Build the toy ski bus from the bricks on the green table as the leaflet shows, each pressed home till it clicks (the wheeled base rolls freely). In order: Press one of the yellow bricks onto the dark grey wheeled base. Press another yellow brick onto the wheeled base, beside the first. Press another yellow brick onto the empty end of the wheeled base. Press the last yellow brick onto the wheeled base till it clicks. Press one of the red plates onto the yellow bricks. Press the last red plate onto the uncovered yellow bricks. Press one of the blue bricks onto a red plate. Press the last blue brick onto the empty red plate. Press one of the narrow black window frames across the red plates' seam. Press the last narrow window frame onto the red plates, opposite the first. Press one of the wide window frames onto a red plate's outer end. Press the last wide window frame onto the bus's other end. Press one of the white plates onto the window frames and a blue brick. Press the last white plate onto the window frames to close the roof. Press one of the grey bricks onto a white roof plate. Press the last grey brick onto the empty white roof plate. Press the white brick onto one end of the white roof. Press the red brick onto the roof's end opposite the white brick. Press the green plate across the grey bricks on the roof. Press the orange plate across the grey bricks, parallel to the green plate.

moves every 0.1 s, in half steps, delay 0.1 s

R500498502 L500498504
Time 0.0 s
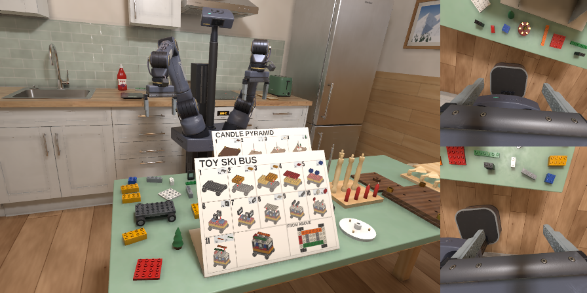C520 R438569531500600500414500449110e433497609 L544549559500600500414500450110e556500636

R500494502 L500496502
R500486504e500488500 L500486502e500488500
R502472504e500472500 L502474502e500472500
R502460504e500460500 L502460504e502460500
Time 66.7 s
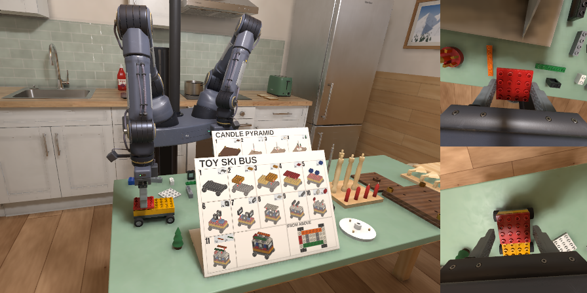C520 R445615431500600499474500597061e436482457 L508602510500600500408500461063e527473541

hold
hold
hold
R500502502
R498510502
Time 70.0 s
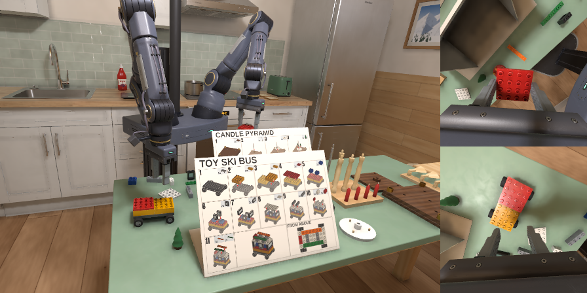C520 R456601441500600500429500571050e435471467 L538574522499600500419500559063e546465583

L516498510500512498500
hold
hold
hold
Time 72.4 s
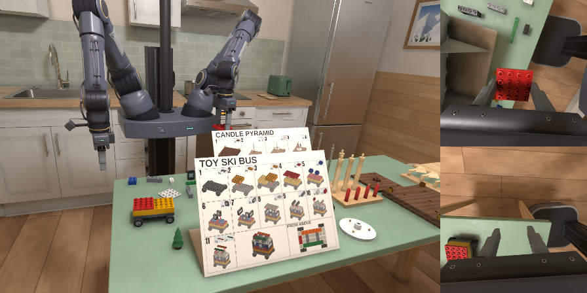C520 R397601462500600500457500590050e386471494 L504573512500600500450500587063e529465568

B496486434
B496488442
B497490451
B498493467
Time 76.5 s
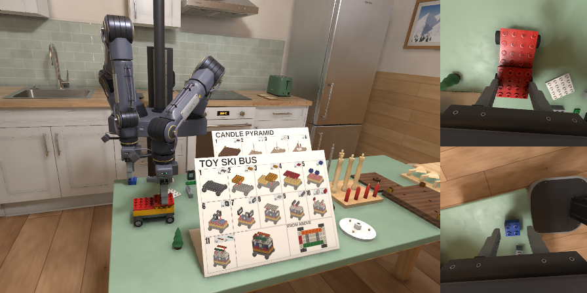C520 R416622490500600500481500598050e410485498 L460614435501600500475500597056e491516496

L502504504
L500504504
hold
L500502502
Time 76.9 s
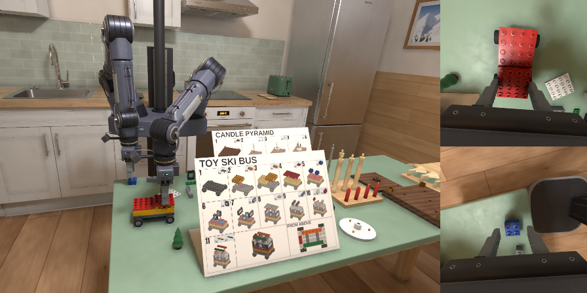C520 R416622490500600500481500598050e410485498 L460615436499600501475499597056e492516496

hold
hold
hold
L498498500
hold
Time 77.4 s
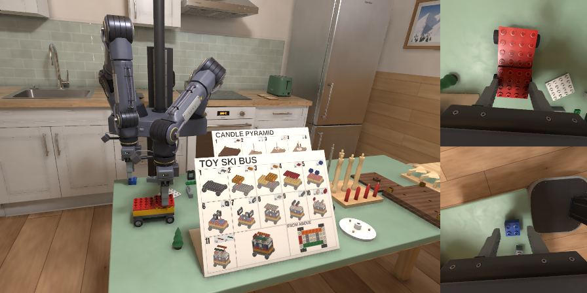C520 R416622490500600500481500598050e410485498 L460615436499600501475499597056e492517496

L498500502e504510498
L500504502
hold
hold
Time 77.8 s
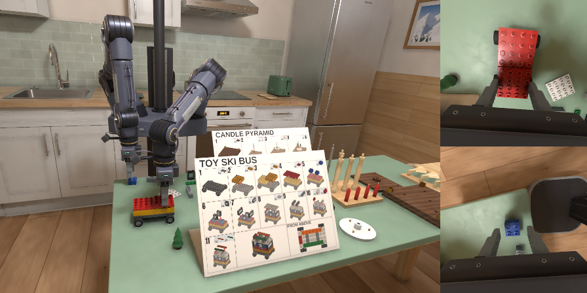C520 R416622490500600500481500598050e410485498 L460616436499600501475499597056e492518495

L500500502500500500514
L500500502500500500508
hold
hold
hold
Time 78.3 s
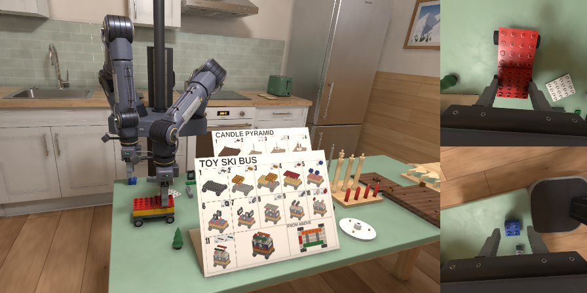C520 R416622490500600500481500598050e410485498 L460616436499600501475499597059e492518495

hold
hold
L500496502
L500492500
L498490500
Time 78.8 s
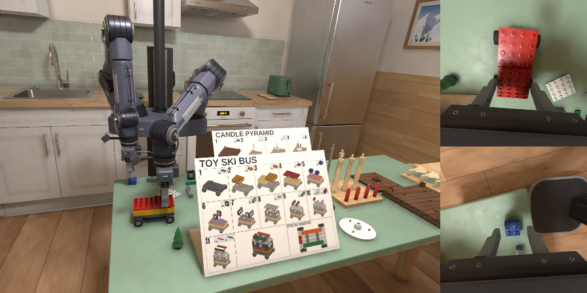C520 R416622490500600500481500598050e410485498 L460616436499600501475499597064e492518495

L496490502498500498500
hold
hold
L500498500498500500473
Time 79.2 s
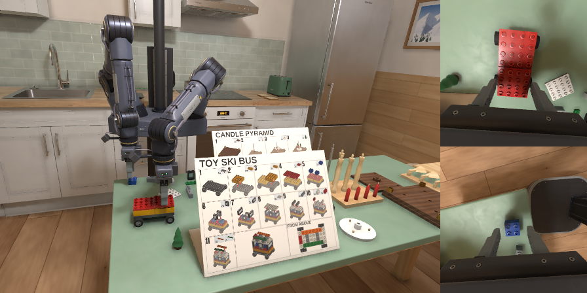C520 R416622490500600500481500598050e410485498 L460614436500600500475500597064e492516496

hold
hold
hold
hold
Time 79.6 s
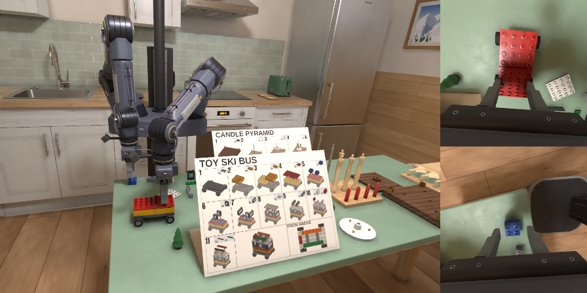C520 R416622490500600500481500598050e410485498 L460614435500600500475500597037e492516496

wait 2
L500504502
L500510502
L500516502
L500520502
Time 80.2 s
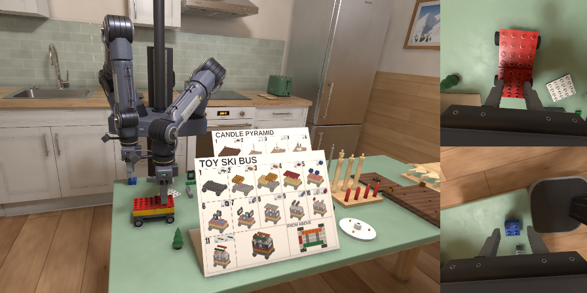C520 R416622490500600500481500598050e410485498 L460615435500600500475500597038e492517495

R500500500 L500528502
L502536504
L504540504
L504544504
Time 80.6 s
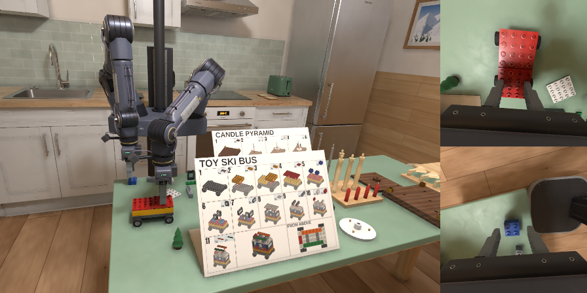C520 R416622490500600500481500598050e410486498 L459616435499600499475501597038e491518495

L504540504
hold
L506526504
L506504504
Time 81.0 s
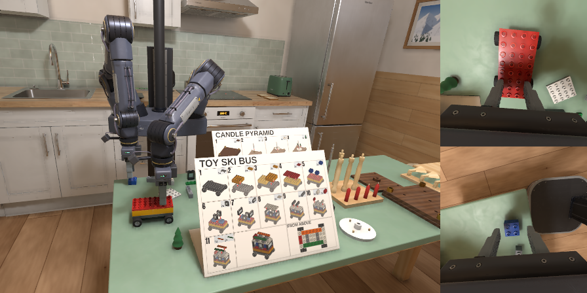C520 R416622490500600500481500598050e410486498 L459616435500600500475500597038e491518495

L504492504
L502486502
L500484502
hold
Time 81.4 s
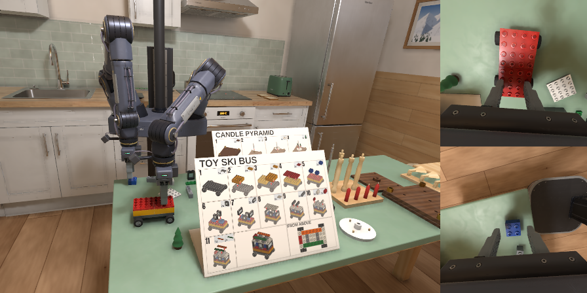C520 R416622490500600500481500598050e410485498 L460615435500600500475500597037e492516496

hold
hold
R506510500 L496484508500498500500
R512522498 L493468520500492500512
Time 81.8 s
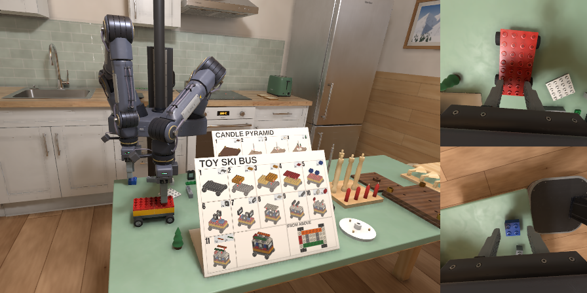C520 R416622490500600500481500598050e410486498 L460614435500600500475500597037e492515496

R508530498 L483468554500480500500
R504530498 L476480593500466500500
R500524500 L477484615500458500500
R500516500500500500460 L485484620502454500500
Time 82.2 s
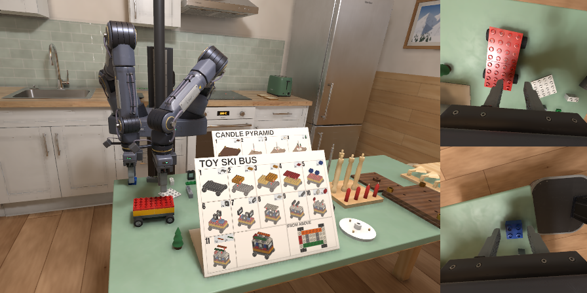C520 R417629489500600500481500598050e413492495 L456609449500600499457501590049e492500501

R500508500500500500460 L501486626502452500500e503428540
R500502502500500500460 L521488623500454500500
L539488621500454500500
R500498502498500500460 L555488613502454500500
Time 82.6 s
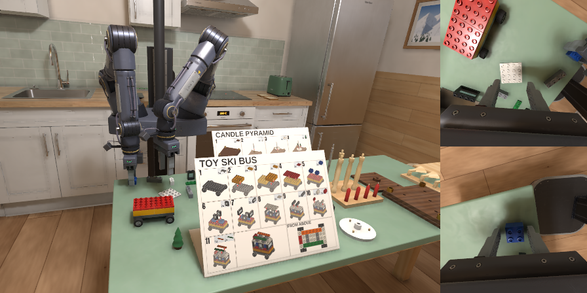C520 R417630489500600500481500598037e413493494 L458606476500600499429501570049e493483512

R500498502498500500469 L571490602502454500500
L584490592502456500500
L594496580502456500500
L600500569502454500500
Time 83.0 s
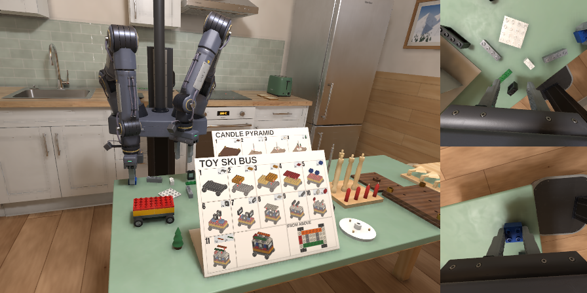C520 R417630489500600500481500598031e414493495 L474604497500600500409500542049e498473523

L606500559500454500500
L611498553500456500500
L615496553502454500500
R500498502 L615496551502456500500
